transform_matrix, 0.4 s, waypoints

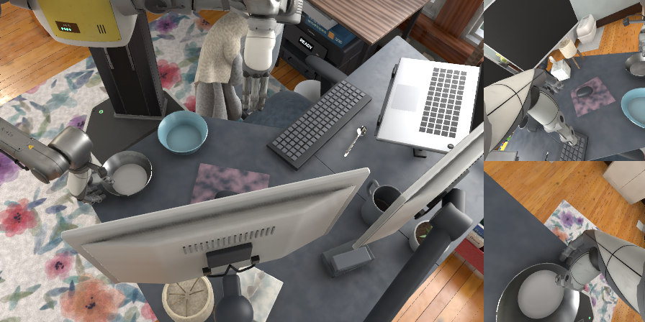R 603 131 41, -36 36 -86, 61 -61 -50, 31, tips 15 27 134, 25 75 136, 6 75 135, -11 75 131. L 419 529 311, 0 0 -100, -100 0 0, 104, tips 9 10 133, 25 -112 135, 6 -113 135, -11 -113 131. Camera 1067 512 1095, -48 1 -88, -5 100 3
right matrix: 0.706 0.612 -0.355 0.603 0.708 -0.609 0.358 0.131 0.003 -0.504 -0.863 0.041; gripper: 0.031; thumb: 0.015 0.027 0.134; index: 0.025 0.075 0.136; middle: 0.006 0.075 0.135; ring: -0.011 0.075 0.131
left matrix: 0.000 -1.000 -0.002 0.419 -1.000 0.000 -0.002 0.529 0.002 0.002 -1.000 0.311; gripper: 0.104; thumb: 0.009 0.010 0.133; index: 0.025 -0.112 0.135; middle: 0.006 -0.113 0.135; ring: -0.011 -0.113 0.131

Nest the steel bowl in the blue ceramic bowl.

right matrix: 0.706 0.615 -0.353 0.603 0.709 -0.608 0.358 0.131 0.006 -0.503 -0.865 0.041; gripper: 0.020; thumb: 0.016 0.031 0.134; index: 0.025 0.066 0.135; middle: 0.006 0.068 0.135; ring: -0.011 0.068 0.131
left matrix: 0.000 -1.000 -0.001 0.419 -1.000 0.000 -0.001 0.529 0.001 0.001 -1.000 0.311
